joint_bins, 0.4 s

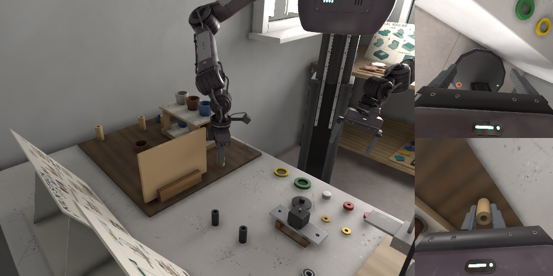R joints 40 50 -74 83 -60 -26 -15, 412 -283 747, 0 0 -100, 81 58 0, 27. L joints -42 32 -27 124 -4 -56 49, 213 115 788, 22 -19 -96, 5 -98 20, 110. Torso joints 816. Base. Camera 1225 82 1322, -78 -40 -49, -45 89 -1

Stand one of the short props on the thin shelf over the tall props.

132 136 133 143 115 128 138 49 128 128 128 128 128 128 128 255 128 128 128 128
